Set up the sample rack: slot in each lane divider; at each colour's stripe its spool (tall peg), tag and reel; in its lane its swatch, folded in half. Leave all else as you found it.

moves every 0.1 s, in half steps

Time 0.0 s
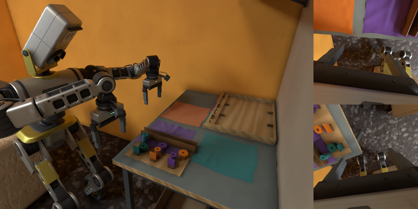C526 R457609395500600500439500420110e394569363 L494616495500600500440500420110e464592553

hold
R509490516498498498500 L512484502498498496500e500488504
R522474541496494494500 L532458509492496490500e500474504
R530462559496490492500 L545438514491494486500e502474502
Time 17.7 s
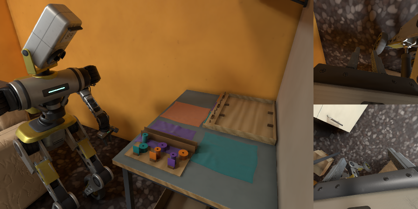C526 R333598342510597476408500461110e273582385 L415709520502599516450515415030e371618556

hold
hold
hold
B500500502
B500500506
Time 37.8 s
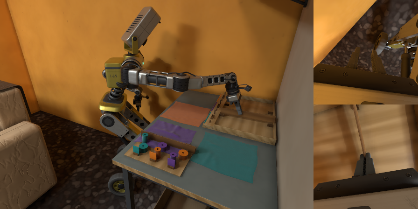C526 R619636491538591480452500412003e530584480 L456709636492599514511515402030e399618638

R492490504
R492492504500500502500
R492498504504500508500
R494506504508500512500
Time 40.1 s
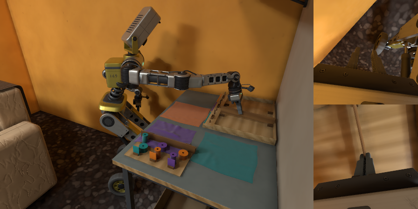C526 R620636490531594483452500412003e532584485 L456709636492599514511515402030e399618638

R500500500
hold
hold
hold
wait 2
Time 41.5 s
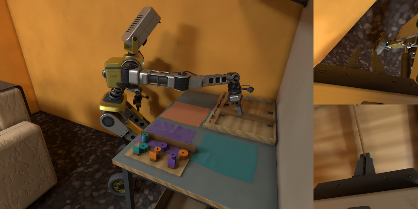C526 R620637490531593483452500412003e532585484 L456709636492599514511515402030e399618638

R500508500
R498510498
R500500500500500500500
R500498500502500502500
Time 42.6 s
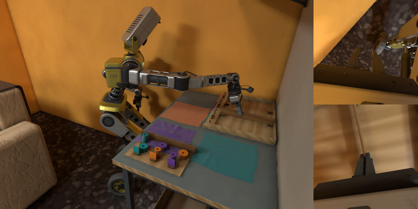C526 R620637490532593483452500412003e532585484 L456709636492599514511515402030e399618638

hold
hold
R502500502
R502502502
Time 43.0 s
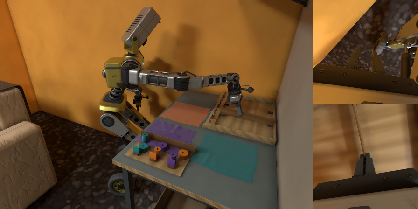C526 R619637490532593483452500412003e532585483 L456709636492599514511515402030e399618638

R500506500
R498508500
R498510500
R500510500
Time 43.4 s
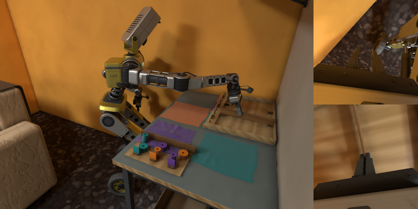C526 R619638490533593483452500412003e531585483 L456709636492599514511515402030e399618638

R500498500
hold
R500498500
hold
hold
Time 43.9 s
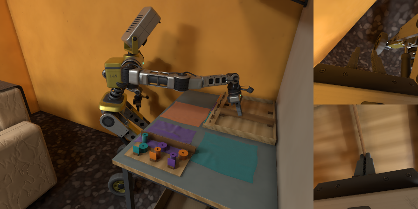C526 R619638490532593483452500412003e532585484 L456709636492599514511515402030e399618638

hold
R498502500
hold
R500504500
hold
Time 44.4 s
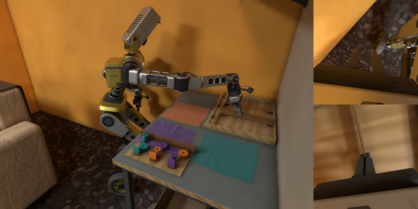C526 R619638490532593483452500412003e531585483 L456709636492599514511515402030e399618638

hold
R498502500
hold
hold
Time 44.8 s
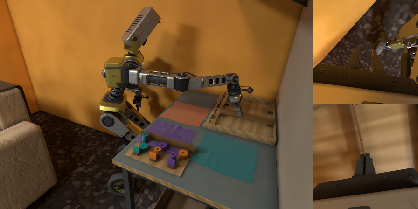C526 R619638490532593483452500412003e531585483 L456709636492599514511515402030e399618638

hold
R500502502
hold
R500502502502500504500
hold
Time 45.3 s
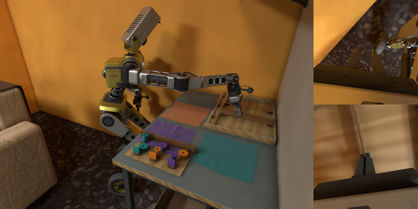C526 R619638490532593483452500412003e532585484 L456709636492599514511515402030e399618638

hold
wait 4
R500502502
hold
hold
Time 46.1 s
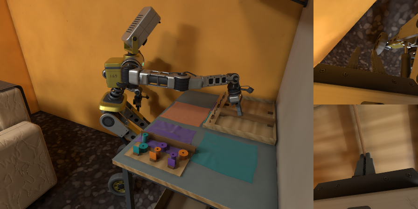C526 R620638490532593483452500412003e532585484 L456709636492599514511515402030e399618638

hold
hold
R500502502
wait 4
R500502502
hold
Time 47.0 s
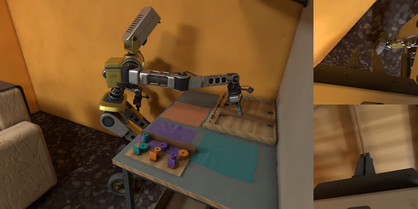C526 R620638491531593483452500413003e532585485 L456709636492599514511515402030e399618638

hold
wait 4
R502502502
hold
hold
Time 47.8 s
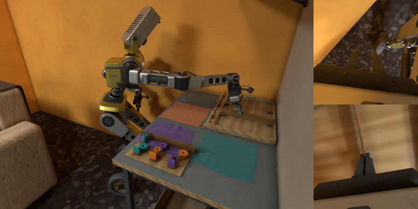C526 R620638491531593483451500413003e532585486 L456709636492599514511515402030e399618638

hold
hold
R502502502
hold
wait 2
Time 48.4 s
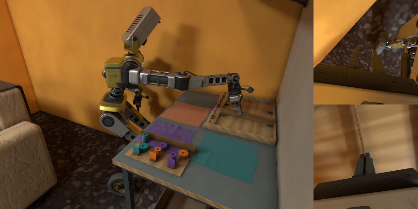C526 R620638491531593482451500413003e532585486 L456709636492599514511515402030e399618638

R498500500
R496500498
R494498496
R494498498
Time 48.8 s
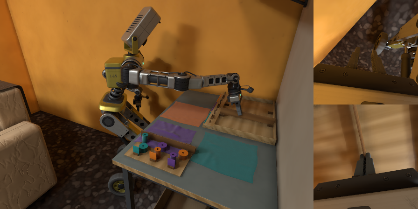C526 R619638491531594484453500412003e532585484 L456709636492599514511515402030e399618638

R496498498
hold
hold
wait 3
R500502500
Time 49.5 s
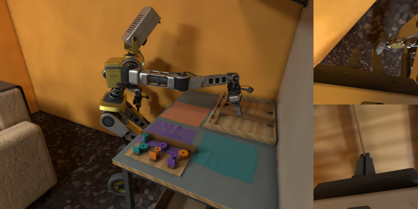C526 R619638491531594484452500412003e532585484 L456709636492599514511515402030e399618638

R500504502
R500506502
R500508500
R500508498500500498500
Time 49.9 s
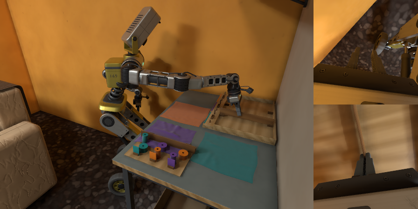C526 R619638491530594484452500412003e532586484 L456709636492599514511515402030e399618638

R500500500500500500500
R500498500498500500500
R502498500
hold
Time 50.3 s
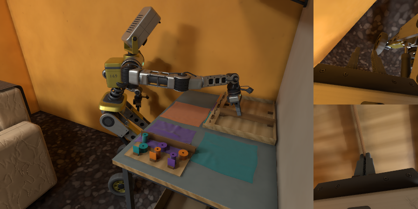C526 R619638491531594483452500412003e532586484 L456709636492599514511515402030e399618638

R500500500
hold
R500500500500500498500
R500502500
hold
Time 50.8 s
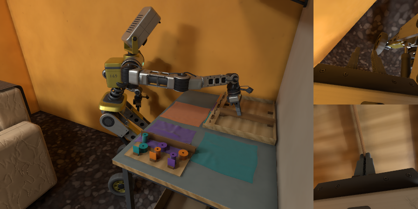C526 R619638491531594483452500412003e531586483 L456709636492599514511515402030e399618638

R502504500
R502504500
hold
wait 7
R500502500
